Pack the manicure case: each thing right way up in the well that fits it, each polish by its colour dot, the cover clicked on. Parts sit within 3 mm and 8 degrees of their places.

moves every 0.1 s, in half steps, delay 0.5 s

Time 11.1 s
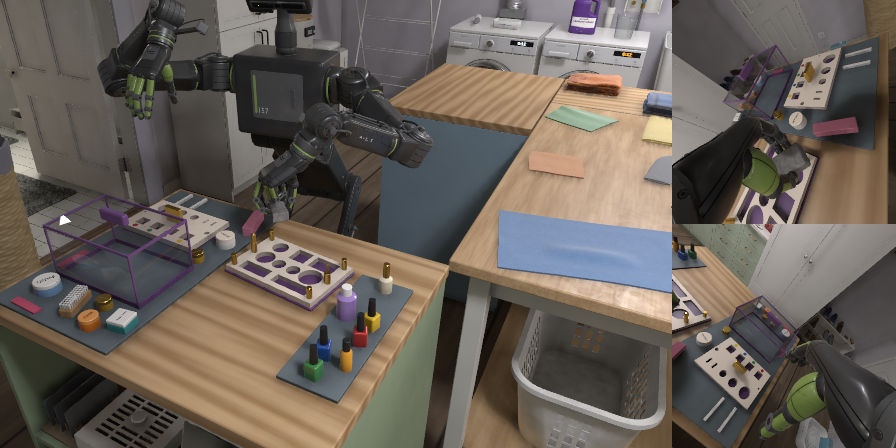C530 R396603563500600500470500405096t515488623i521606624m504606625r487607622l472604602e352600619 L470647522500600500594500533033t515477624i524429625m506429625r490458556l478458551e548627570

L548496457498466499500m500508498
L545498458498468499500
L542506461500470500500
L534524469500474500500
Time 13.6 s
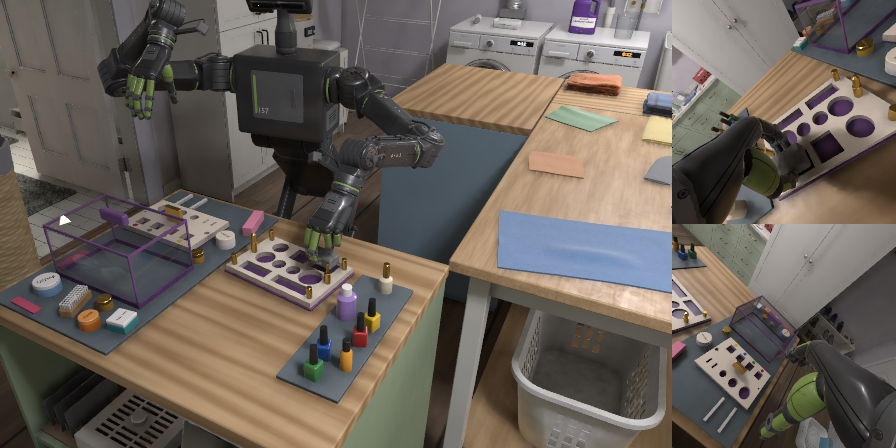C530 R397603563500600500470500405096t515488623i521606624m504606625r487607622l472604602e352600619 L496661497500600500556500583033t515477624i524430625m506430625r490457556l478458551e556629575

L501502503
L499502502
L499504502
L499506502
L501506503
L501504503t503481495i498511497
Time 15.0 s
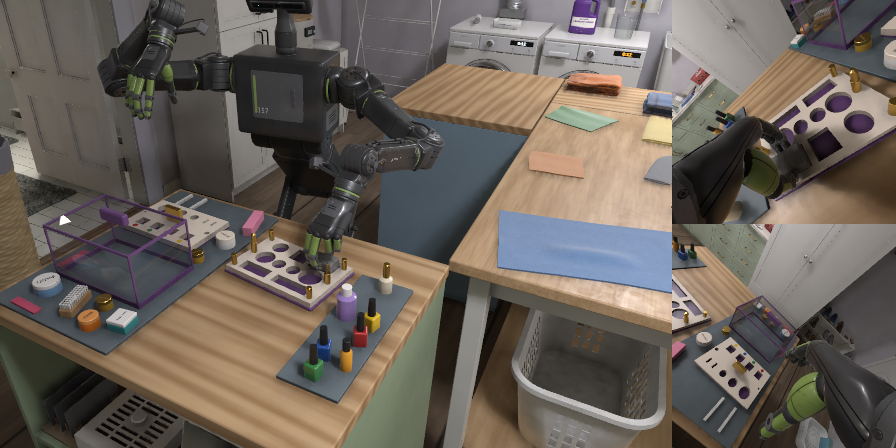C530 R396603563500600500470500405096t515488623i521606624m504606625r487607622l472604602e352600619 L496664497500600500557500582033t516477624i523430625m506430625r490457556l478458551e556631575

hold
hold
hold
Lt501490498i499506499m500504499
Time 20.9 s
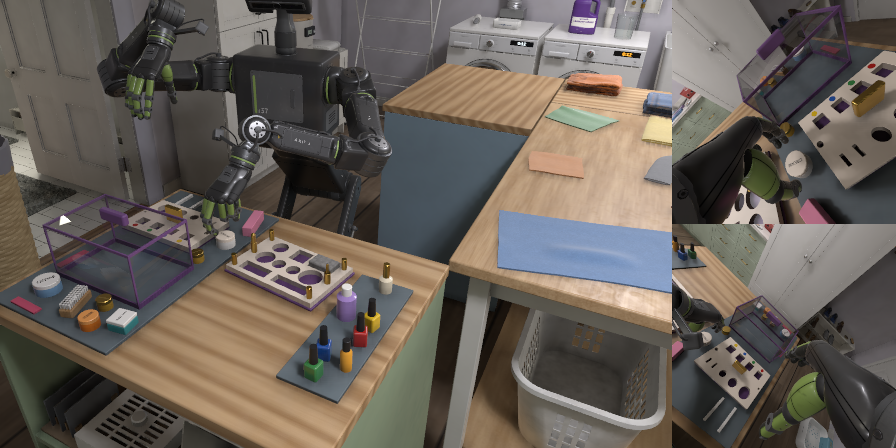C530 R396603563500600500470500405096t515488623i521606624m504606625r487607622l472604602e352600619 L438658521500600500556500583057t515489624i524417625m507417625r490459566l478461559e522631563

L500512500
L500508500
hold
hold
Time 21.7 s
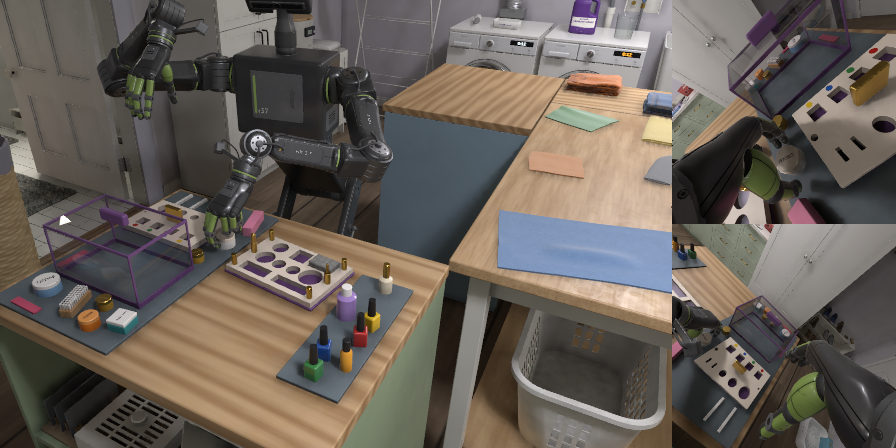C530 R396603563500600500470500405096t515488623i521606624m504606625r487607622l472604602e352600619 L438666521501600500556499583057t515489624i524417625m507417625r490459566l478461559e523635565

Lt501489498i499504499m499503499r500500497l501500498
L501498503t502481495i499507498m499506497
Li499509498m499508497r500500497l501500497
Lt501482496i499512498m500510497r500500497l501500497
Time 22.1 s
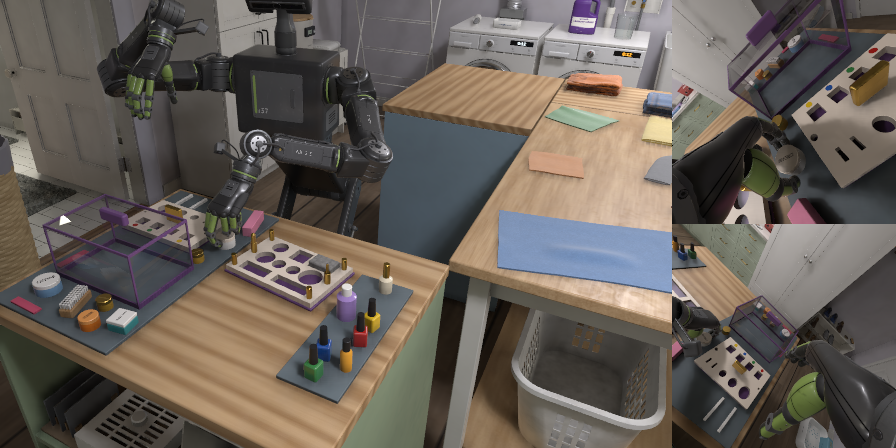C530 R396603563500600500470500405096t515488623i521606624m504606625r487607622l472604602e352600619 L438666521501600500556500583041t515481624i524425625m507425625r490459566l478461559e523635565

hold
Lr500500497l500500498
Lt501481496r500500497l500500498
hold
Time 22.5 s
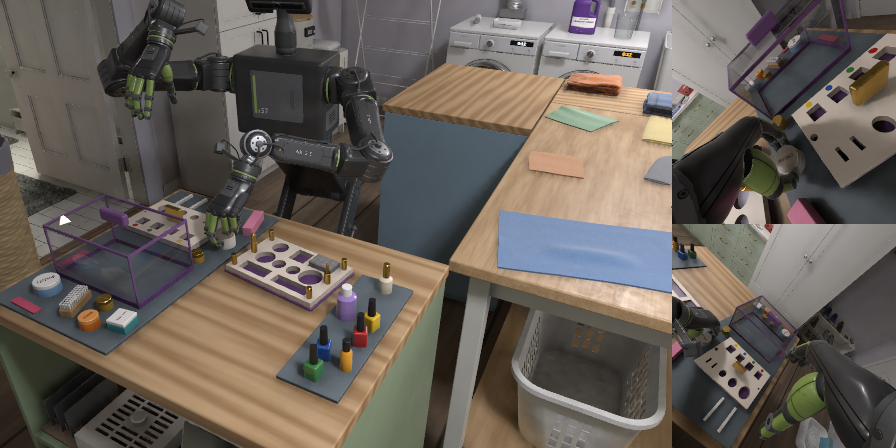C530 R396603563500600500470500405096t515488623i521606624m504606625r487607622l472604602e352600619 L438666521500600500556500583037t515478624i523425625m506426625r490459563l479461557e523635565

Li499510498m500508498r500499497l500499498
L501496503
L501488503
L502478501
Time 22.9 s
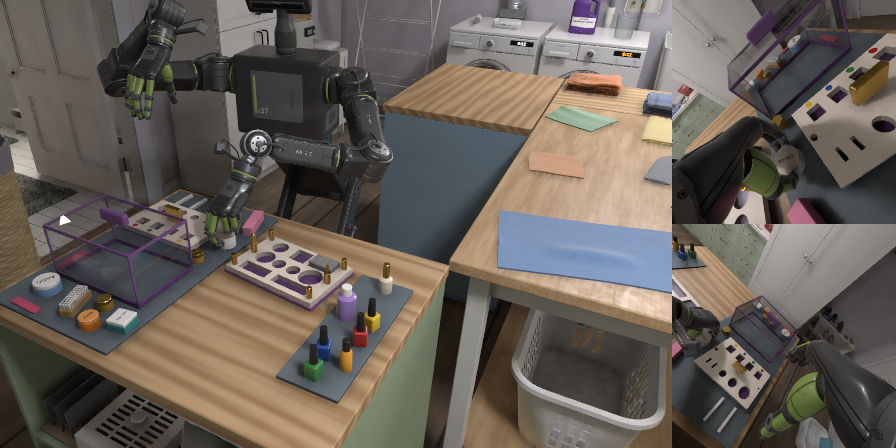C530 R396603563500600500470500405096t515488623i521606624m504606625r487607622l472604602e352600619 L438666521500600500556500583037t515479624i524427625m506427625r490460560l479461554e523635565

L504466502r500499499l500499499
L503456503
L504442502
L507432499
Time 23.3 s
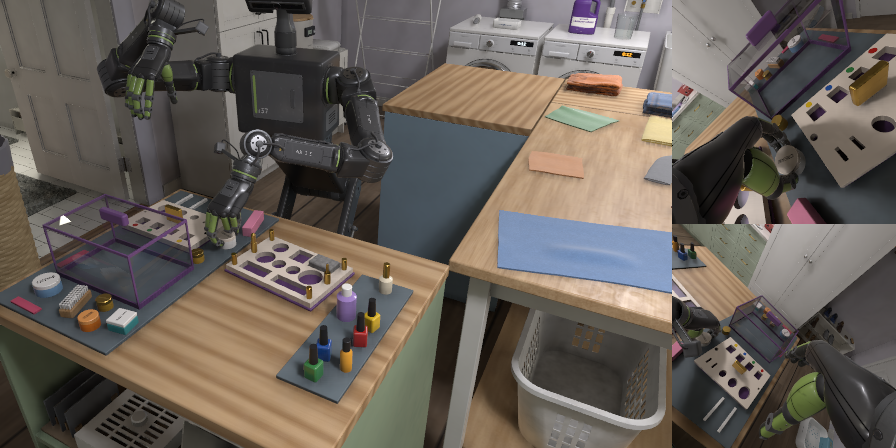C530 R396603563500600500470500405096t515488623i521606624m504606625r487607622l472604602e352600619 L438665521501600500556499583037t514479624i524427625m506427625r490459557l479460552e523635565

L528436485
L552448469e530470500
L569468457e543480505
L575490453e546492508
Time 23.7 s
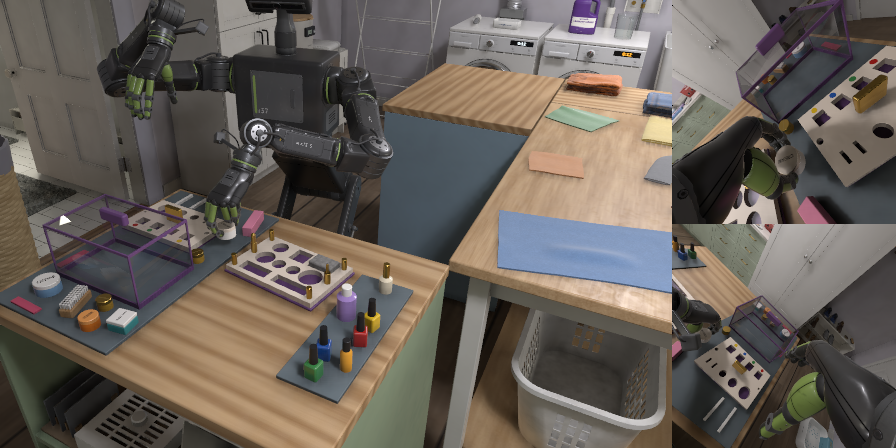C530 R396603563500600500470500405096t515488623i521606624m504606625r487607622l472604602e352600619 L439658521501600500556499583037t514479624i524427625m506427625r490458557l478459551e523632564

L576506451
L571514453
L550534469
L525552486
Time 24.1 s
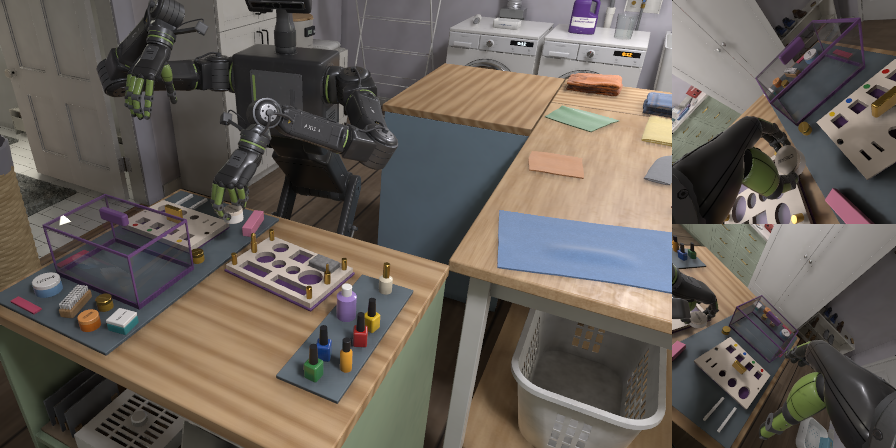C530 R396603563500600500470500405096t515488623i521606624m504606625r487607622l472604602e352600619 L446645516500600500556500583037t514478624i524427625m506427625r490458556l478459551e526625563

L508554497
L500544500497500501500
L499530502
L498520504
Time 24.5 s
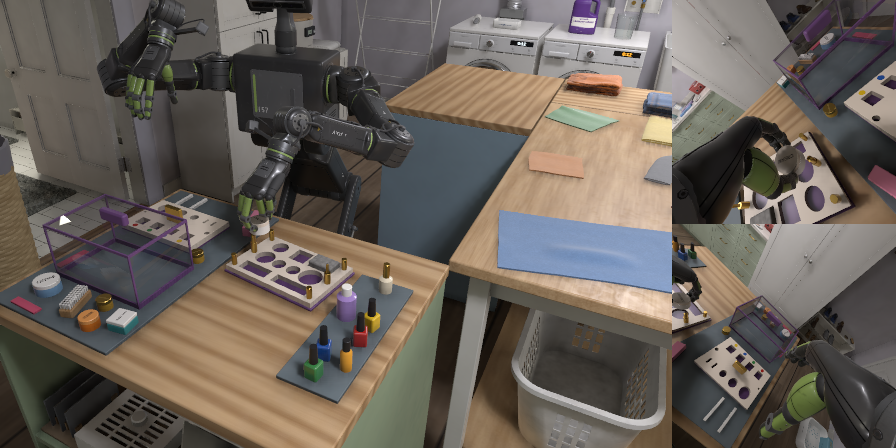C530 R396603563500600500470500405096t515488623i521606624m504606625r487607622l472604602e352600619 L462648506500600500556499583037t514478624i524427625m506427625r490458556l478459551e535625565

L498508504t503481496r499499499l500499500
hold
hold
hold
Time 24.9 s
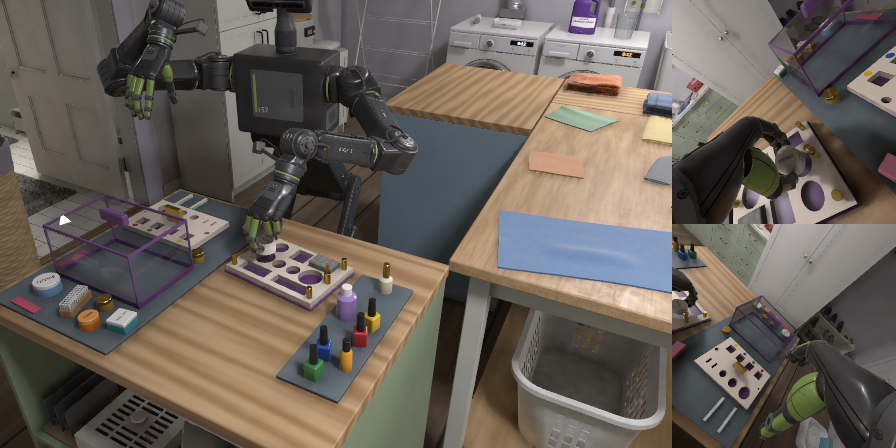C530 R396603563500600500470500405096t515488623i521606624m504606625r487607622l472604602e352600619 L464659504500600500556500583037t514478624i524427625m506427625r490458556l478459551e538630567

hold
hold
hold
hold
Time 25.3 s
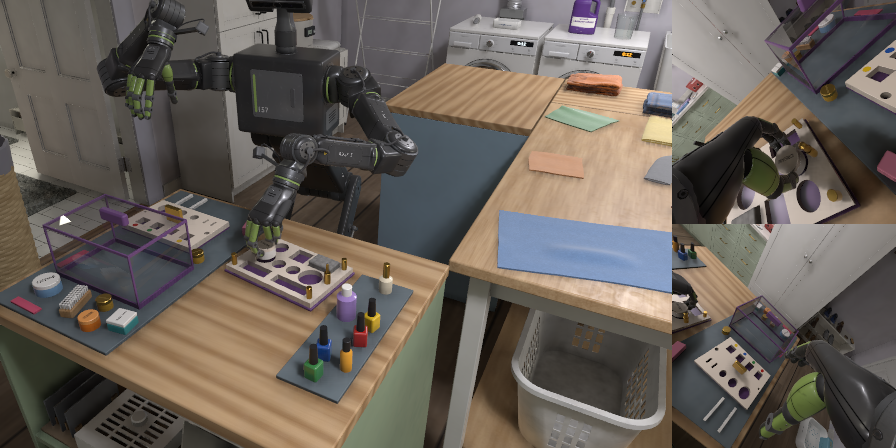C530 R396603563500600500470500405096t515488623i521606624m504606625r487607622l472604602e352600619 L464661505500600499556500583037t515479624i524427625m506427625r490457556l478458551e538632567

hold
L499498502
L499500502
L497502501
L497502501
L499504502
L500504504
L501504503
L499504502
L499504502
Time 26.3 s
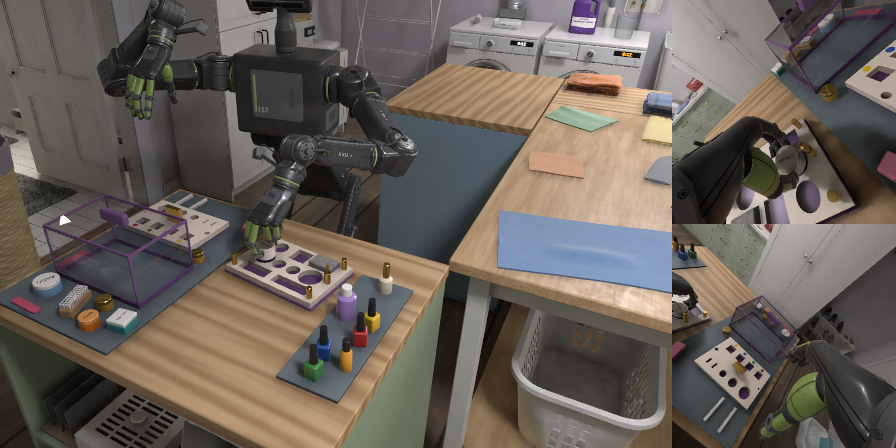C530 R396603563500600500470500405096t515488623i521606624m504606625r487607622l472604602e352600619 L464662504500600500556500583037t515479624i524427625m506427625r489457556l478458551e538632567

L498504504
L501504503
L501502503
L501502503
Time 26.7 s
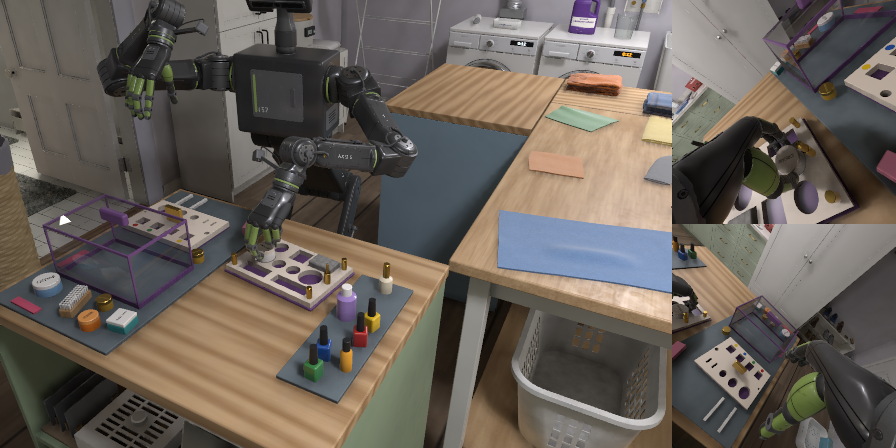C530 R396603563500600500470500405096t515488623i521606624m504606625r487607622l472604602e352600619 L464663504500600499556501583037t515479624i524427625m506427625r489457556l478458551e538633568

L501500503
hold
hold
hold
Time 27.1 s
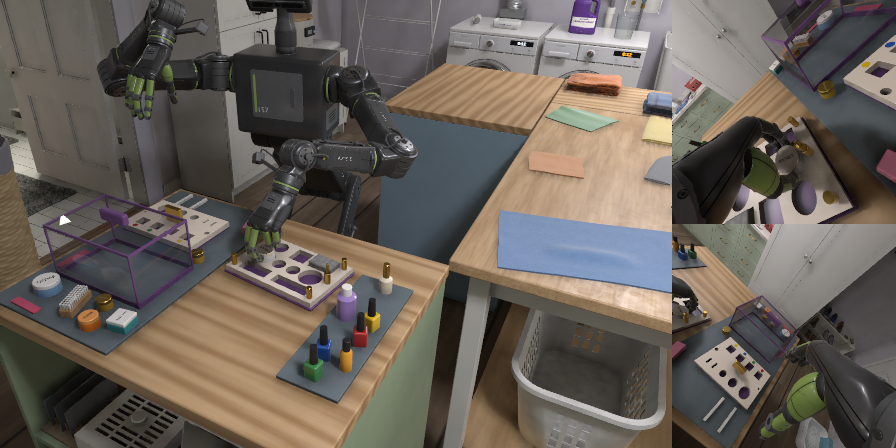C530 R396603563500600500470500405096t515488623i521606624m504606625r487607622l472604602e352600619 L463664505500600500556501583037t515479624i524427625m506427625r489457556l478458551e538633568

Lt501490498i499506499m500504499
Lt500499500i500501500m500501500
Lt500502500i500498500m500498500
Lt500504500i500496500m500496500
Lt500507500i500493500m500493500r500501502l500501501
Lr501503503l501502505
Lt500503500i500498500m500497500r500502506l500501503
Lr500501504l501502506
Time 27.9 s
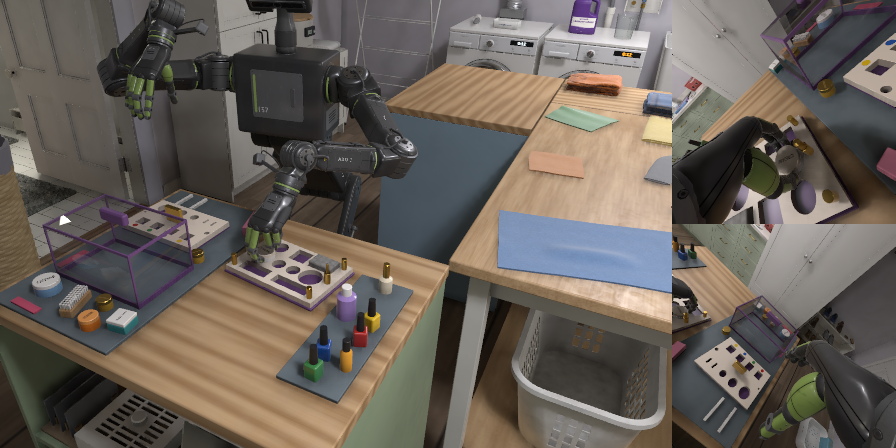C530 R396603563500600500470500405096t515488623i521606624m504606625r487607622l472604602e352600619 L464665505500600500556500583038t515480624i524426625m506427625r489457556l478458551e538634568

L499494502
L499486502r500500502
L499476502r500500502l500500502
L499466502r500500502
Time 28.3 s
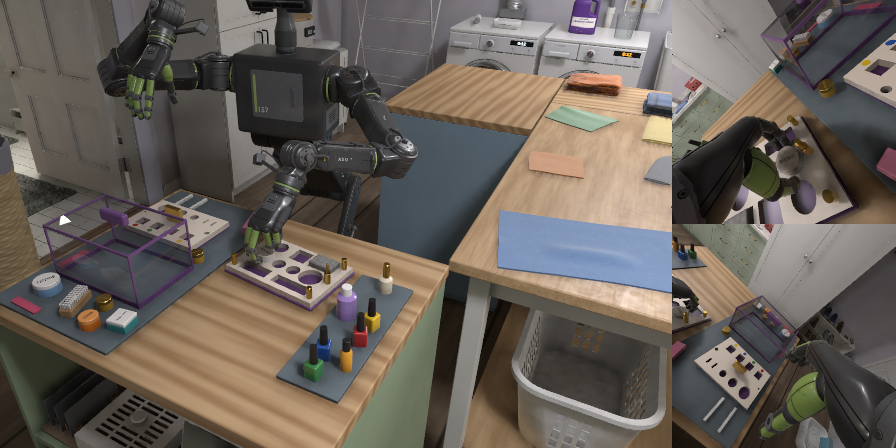C530 R396603563500600500470500405096t515488623i521606624m504606625r487607622l472604602e352600619 L464665505500600499556501583051t515486625i524420625m506421625r490459558l478459552e538634568

L499464502r500500502
L501472503r500500502
L502484501r500500502
L502492501
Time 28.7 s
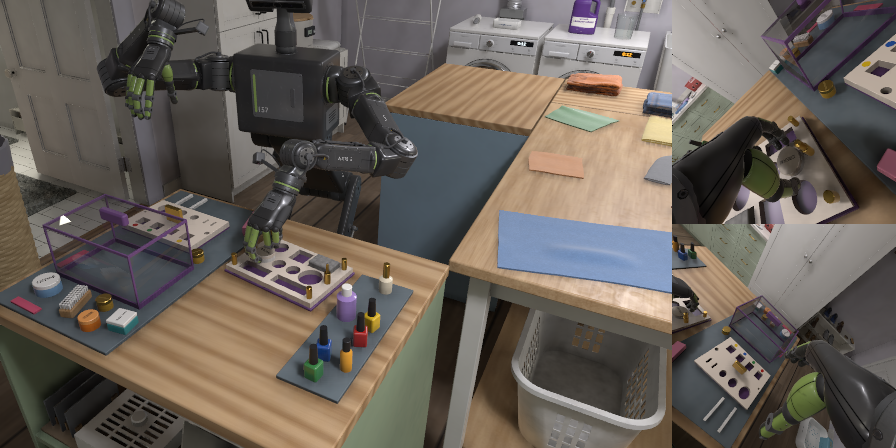C530 R396603563500600500470500405096t515488623i521606624m504606625r487607622l472604602e352600619 L464664504500600499556501583051t515486624i524420625m506420625r490460562l479461558e538633568

hold
hold
L499488502
L499476502
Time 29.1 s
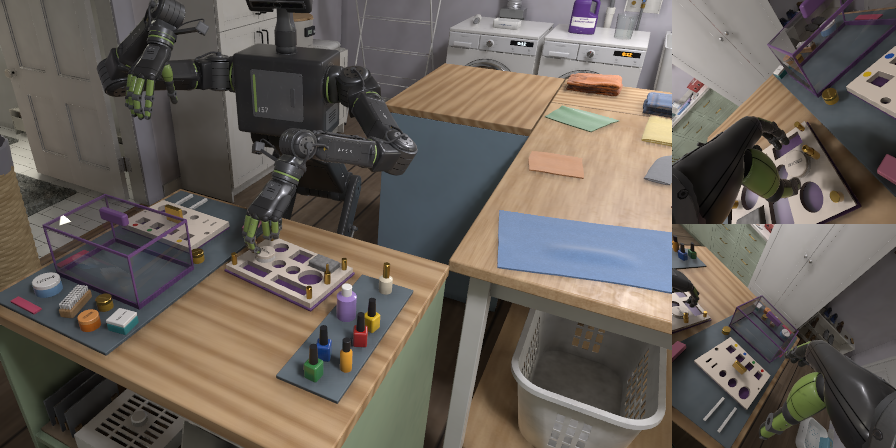C530 R396603563500600500470500405096t515488623i521606624m504606625r487607622l472604602e352600619 L464658505500600500556500583051t515486624i524420625m506420625r490460565l478461559e538631567

L498464506500504500500
L495460511500508500500t500498500i500501500e499476493
L493466517500516500500t500499500m500501500
L492480525500524500500m500500501
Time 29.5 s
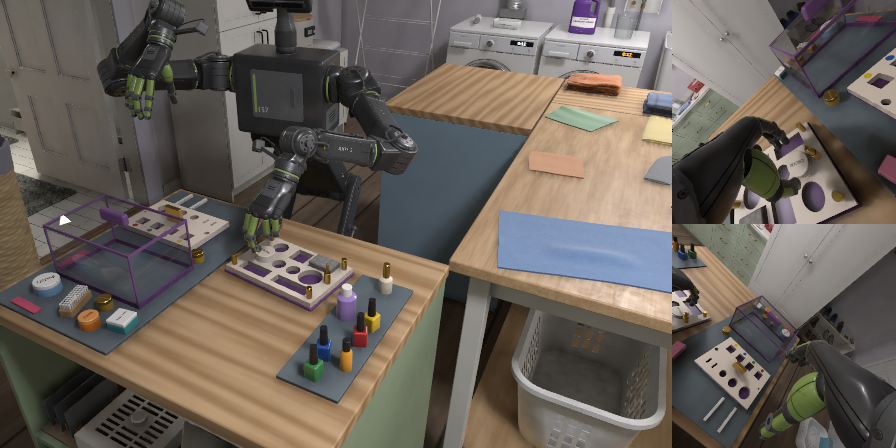C530 R396603563500600500470500405096t515488623i521606624m504606625r487607622l472604602e352600619 L464657504500600500556500583051t515486624i524420625m506420625r490460566l478461559e538630567

L492490531500530500500i500501500m500501500
L493498534500532500500t500499500
L490500535500534500500t500495499i500503500m500503499r500500499
L487498536500534500500t500499500i500501500m501500500r500500501
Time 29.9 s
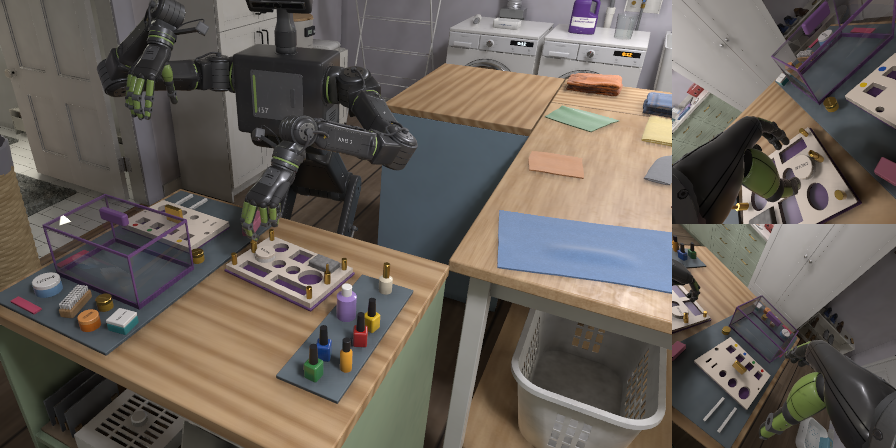C530 R396603563500600500470500405096t515488623i521606624m504606625r487607622l472604602e352600619 L463650506500600499559501580050t515486624i524420625m506420625r490460566l478461559e537627566

L487496536502534501500t500495500i500503500m500502500r500500499
L489498537503534499500t500501500i500501500m500500501r500500501
L489500537501534498500m500501500
L490498535500534500500t500501500
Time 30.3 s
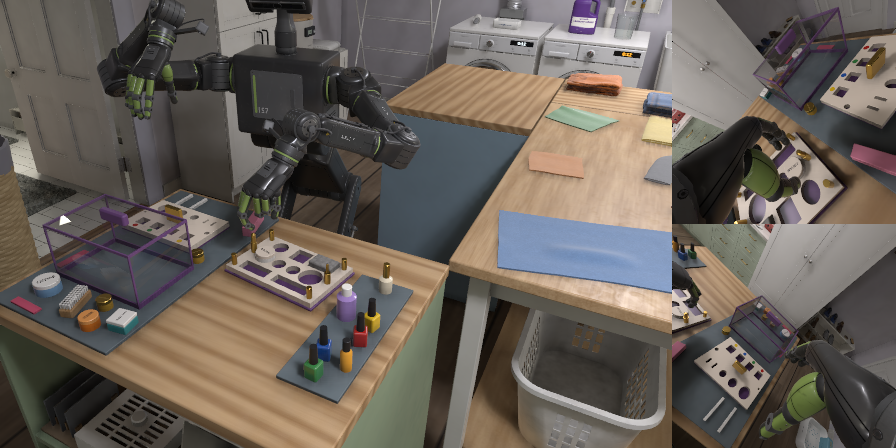C530 R396603563500600500470500405096t515488623i521606624m504606625r487607622l472604602e352600619 L461648512500600499576500565049t515485624i524421625m506421625r490460566l478461559e539626566

L490496535500534500500m500502500
L492498536500534500500m500501500
L492498536502534501500t500495500i500503500m500502500r500500499
L491498533502534501500t500500501i500501500m500501500
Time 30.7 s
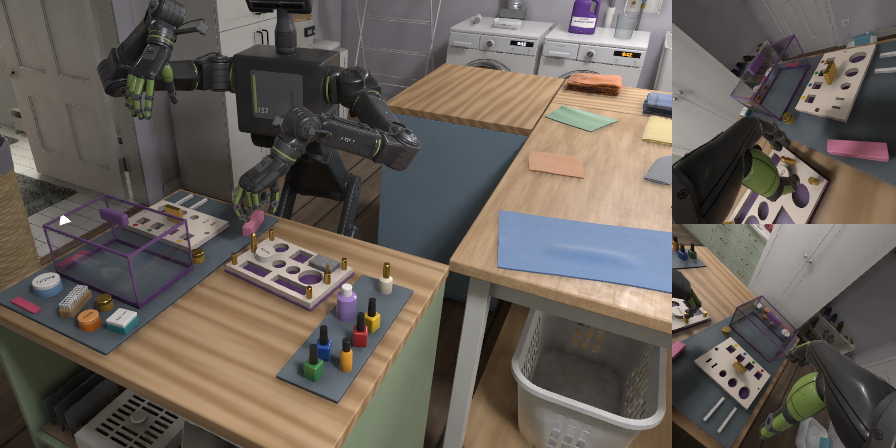C530 R396603563500600500470500405096t515488623i521606624m504606625r487607622l472604602e352600619 L459648520500600500590500543044t515482624i524424625m506422625r490460566l478461559e539627567

L490500535500534500500t500496500i500502500m500503500
L489502537500532500500t500499500m500501500
L489508539500530500500t500500499
L487516536500526500500t500501500
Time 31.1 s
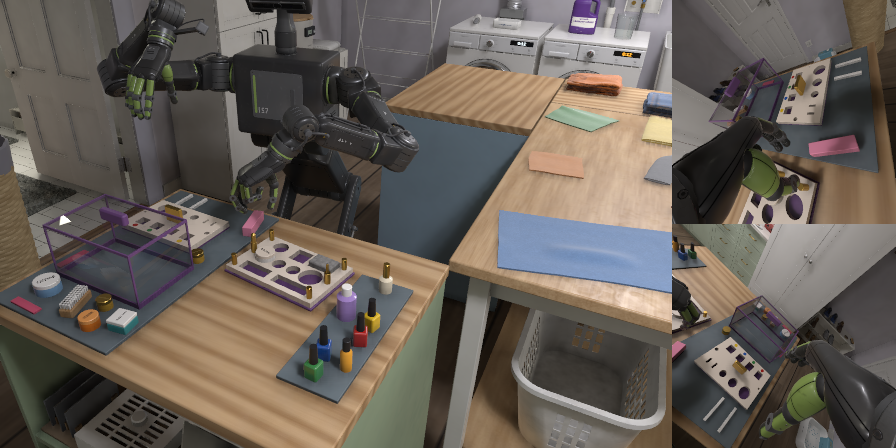C530 R396603563500600500470500405096t515488623i521606624m504606625r487607622l472604602e352600619 L456648527500600500598500517044t515482624i524424625m507424625r490460566l478461559e539629567

L488526534501516498500i500499500
L489532528501508498500t500501500
L492528520
L495520513
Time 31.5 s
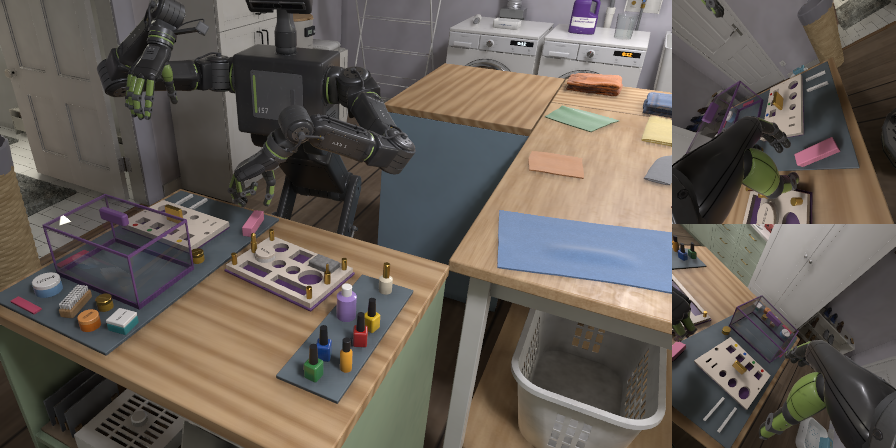C530 R396603563500600500470500405096t515488623i521606624m504606625r487607622l472604602e352600619 L454649535500600500600500492038t515479624i524426625m507426625r490460566l478461559e536630566

L497510507
hold
hold
hold
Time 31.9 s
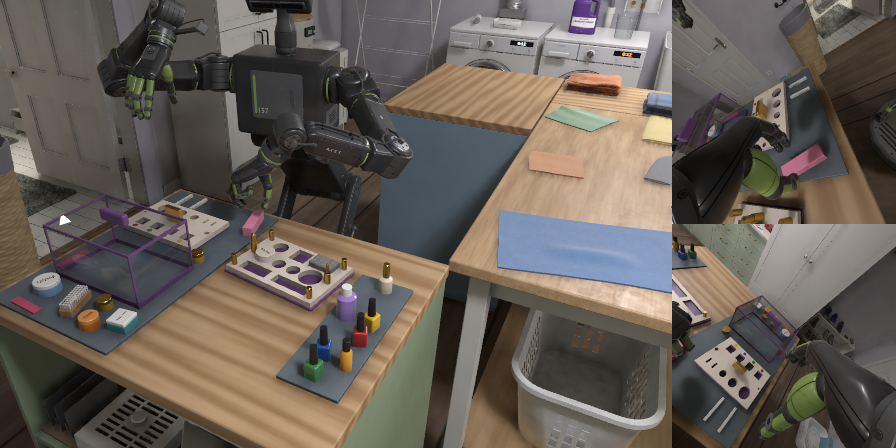C530 R396603563500600500470500405096t515488623i521606624m504606625r487607622l472604602e352600619 L451655541501600500598499481040t515481624i524425625m507425625r490460566l478461559e535633567

L499502502
L499508502501498503500
L499516502e507504505
L501520503499500502500
L501524503
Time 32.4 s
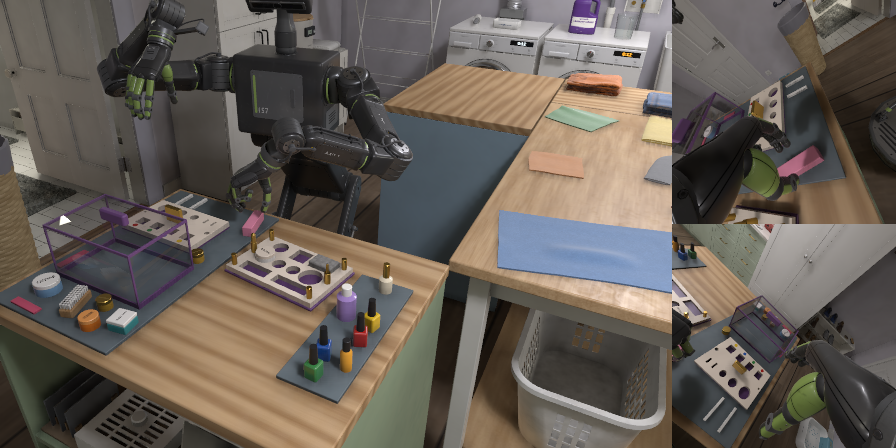C530 R396603563500600500470500405096t515488623i521606624m504606625r487607622l472604602e352600619 L451657542501600500598499481041t515481624i524425625m507425625r490460566l478461559e535635567

L499526502
L499518502
L501512503
hold
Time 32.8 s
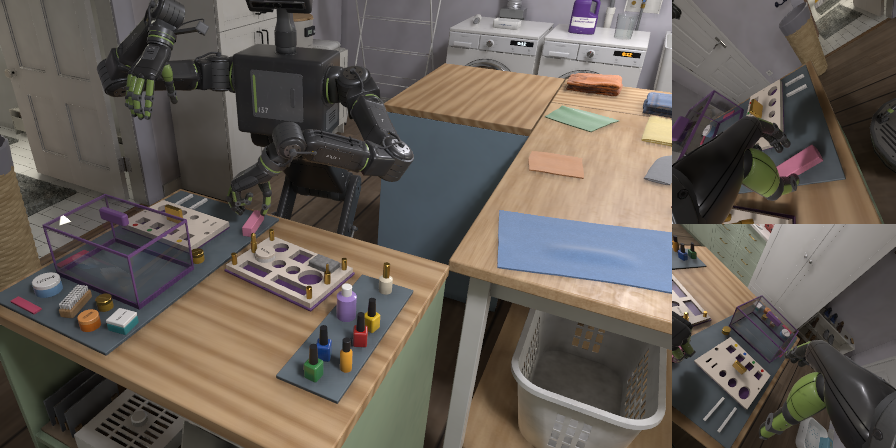C530 R396603563500600500470500405096t515488623i521606624m504606625r487607622l472604602e352600619 L450660542500600501598500482041t515481624i524425625m507425625r490460566l478461559e536636568

hold
Lt500494500i500506500m500506500
Lt500488500i500512500m500512500
L499498502i500512500m500512500
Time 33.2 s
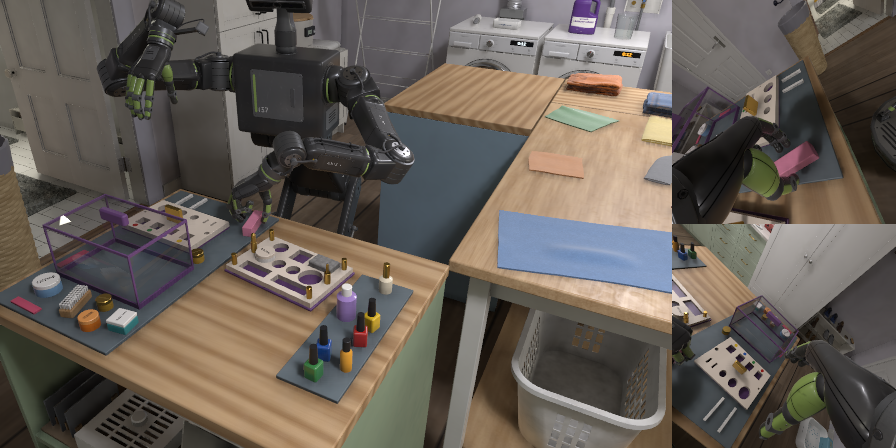C530 R396603563500600500470500405096t515488623i521606624m504606625r487607622l472604602e352600619 L450665542499600500598501482041t515481624i524425625m507425625r490460566l478461559e537638569

Lt500499500i500501500m500501500
Lt501493498i499502499m500502498r500500499l501500499
Lt501485496i499506498m499506497r500500497l501500497
Lt502480494i499511497m499510496
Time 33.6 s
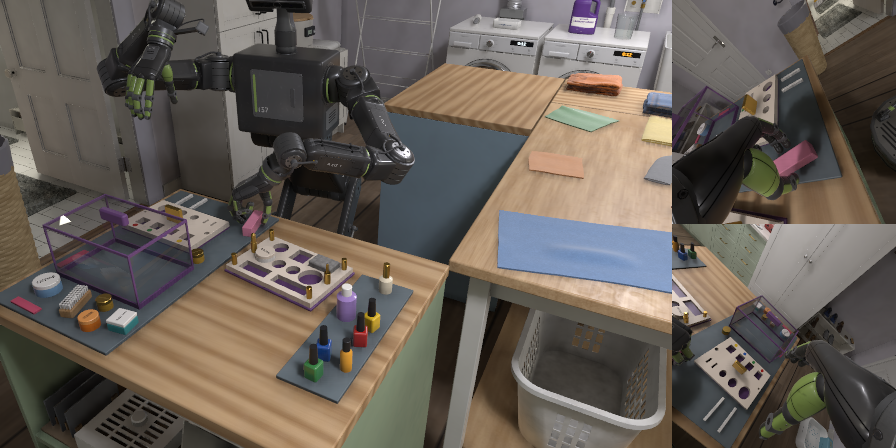C530 R396603563500600500470500405096t515488623i521606624m504606625r487607622l472604602e352600619 L451666542499600500598501482035t515478624i524428625m507428625r490460566l478461559e537638569

Lt501483495r500500497
Lt501482495m500510497r500500497l501500498
Li498510497l501499498
Lt502482494m500509497r500500497l500499498
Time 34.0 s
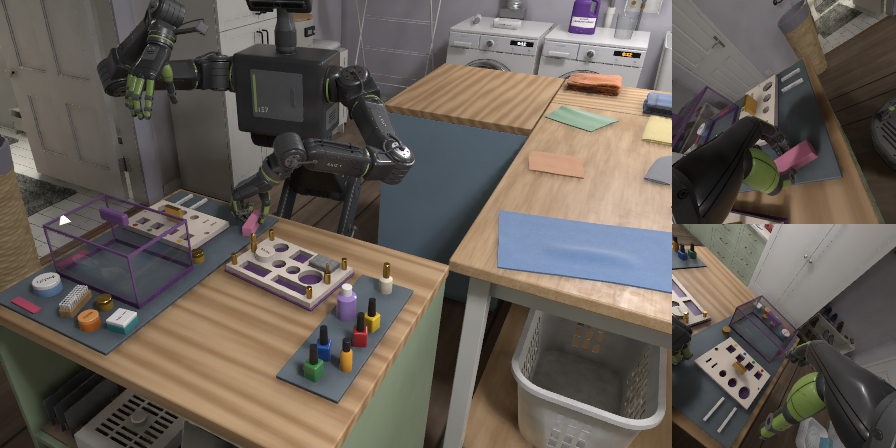C530 R396603563500600500470500405096t515488623i521606624m504606625r487607622l472604602e352600619 L450666542499600500598501482022t515472624i524434625m507434625r490460565l479461559e537638569

Lr500499497l500500498
hold
L501496503r500499498l500499498
L501490503
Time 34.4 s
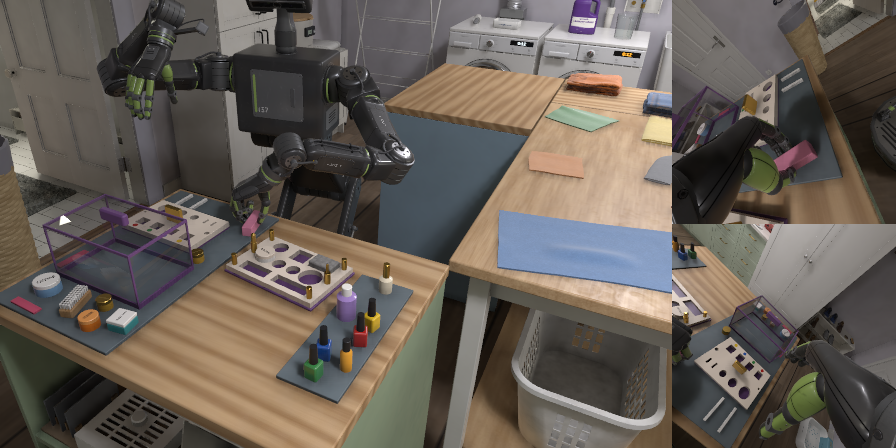C530 R396603563500600500470500405096t515488623i521606624m504606625r487607622l472604602e352600619 L450666542499600500598501482020t515471624i524436625m506436625r490460561l479461556e537638569

L499480502
L499470502r500499498l500499499
L499460502
L499446502500498500500
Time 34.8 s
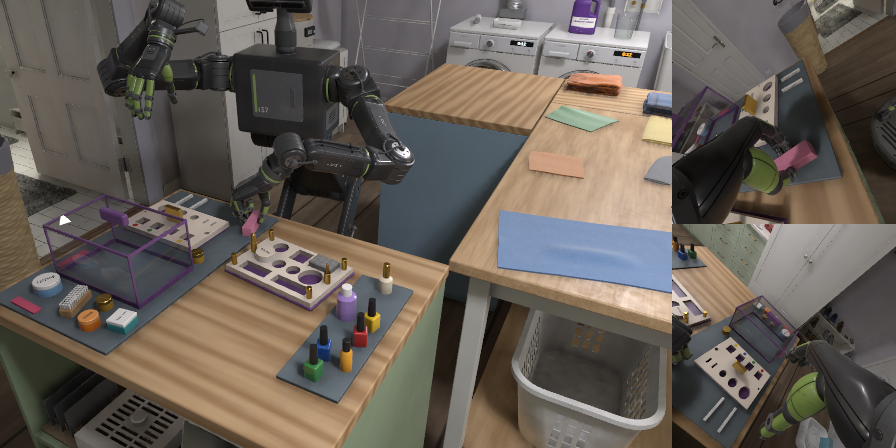C530 R396603563500600500470500405096t515488623i521606624m504606625r487607622l472604602e352600619 L450666542499600500598501482020t515471624i524436625m507436625r490459558l479460553e537638569

L503436497500496500500
L511434479500486500500
L519444458500478500500
L526464446500472500500
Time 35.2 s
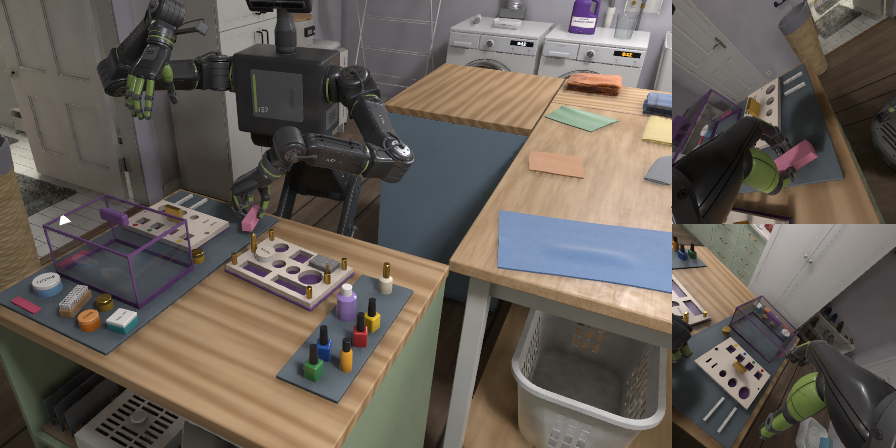C530 R396603563500600500470500405096t515488623i521606624m504606625r487607622l472604602e352600619 L450661542499600500598501482020t515471624i524436625m507436625r490458557l478459552e536637568

L529484440500468500500
L530496437500466500500
L530498439498466499500
L530498439498466499500
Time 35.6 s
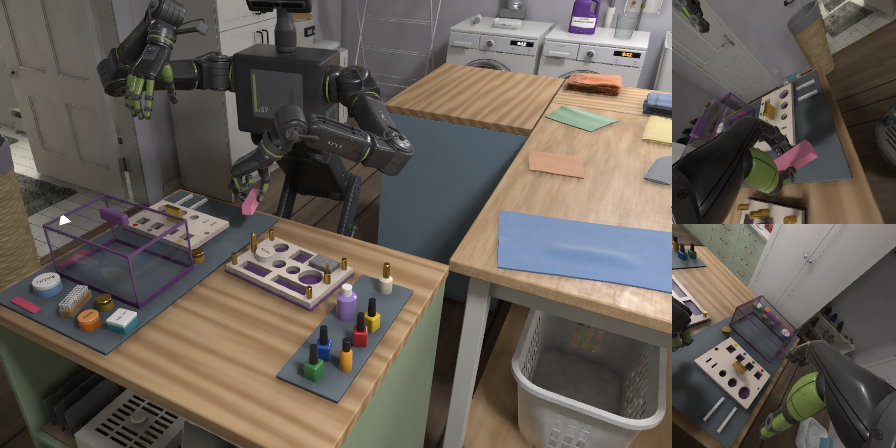C530 R396603563500600500470500405096t515488623i521606624m504606625r487607622l472604602e352600619 L452648539499600500599501489020t515471624i524436625m507436625r490458556l478458551e536631566

L528498442498466499500
L528496442498466499500
L527496440500466500500
L529498440499466502500
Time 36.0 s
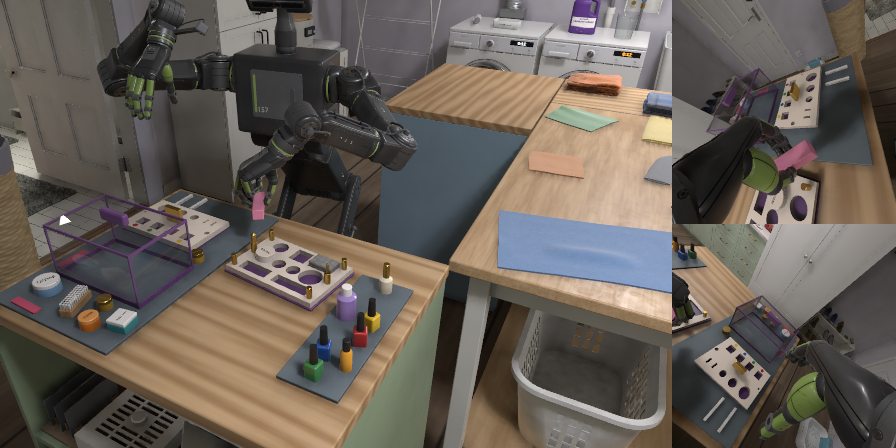C530 R396603563500600500470500405096t515488623i521606624m504606625r487607622l472604602e352600619 L458645525499600501599501514020t515471624i524436625m507436625r490458556l478458551e537627566

L529500440498468499500e497486497
L531498441498466499500
L531496441498466499500
L528496442498468499500
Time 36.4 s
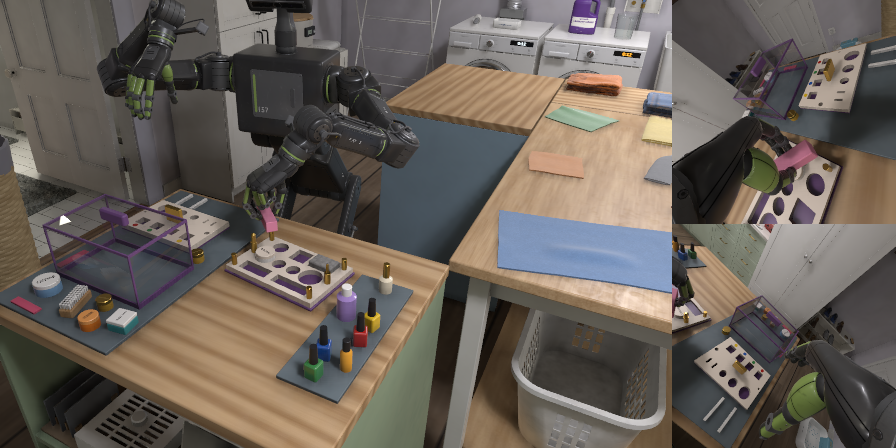C530 R396603563500600500470500405096t515488623i521606624m504606625r487607622l472604602e352600619 L465645511500600500592500539020t515471624i524436625m507436625r490458556l478458551e538626566

L528500442498466499500
L528506442498466499500
L526514448498470499500
L518536466500480500500
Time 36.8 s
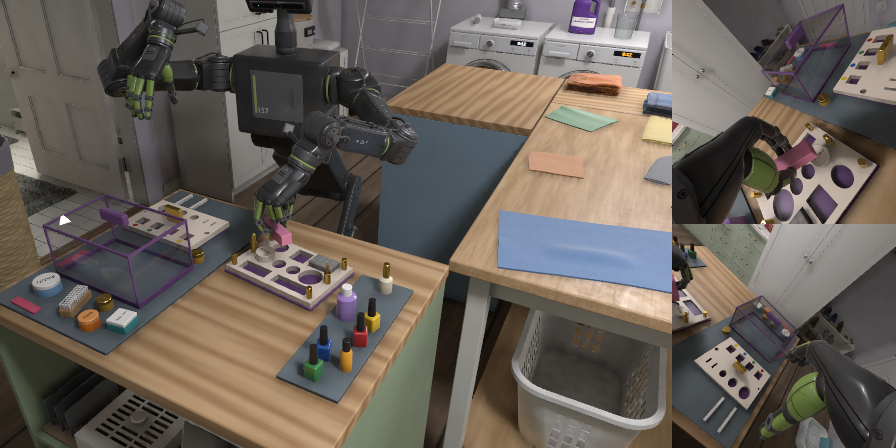C530 R396603563500600500470500405096t515488623i521606624m504606625r487607622l472604602e352600619 L471645497499600500579500561020t515471624i523436625m507436625r490458556l478458551e537623565

L511552483497490501500
L504554495498496499500
L502544501
L498528504
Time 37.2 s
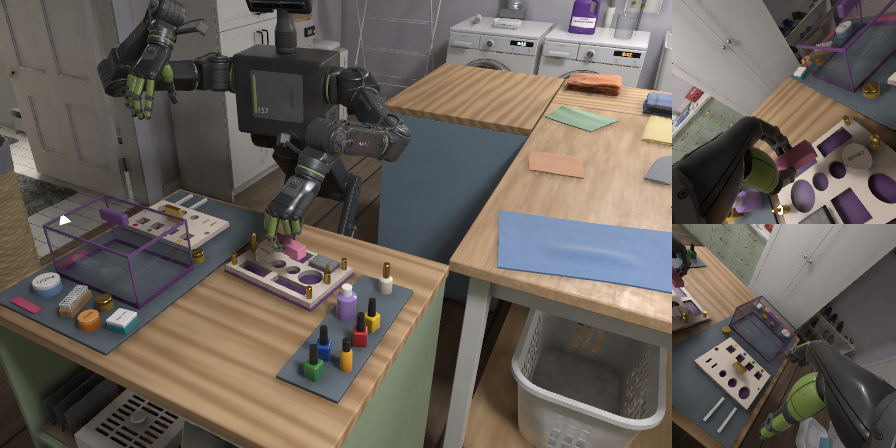C530 R396603563500600500470500405096t515488623i521606624m504606625r487607622l472604602e352600619 L478646484500600500562500579020t515470624i523436625m507436625r490458556l478458551e533620563

L498516504
hold
hold
hold
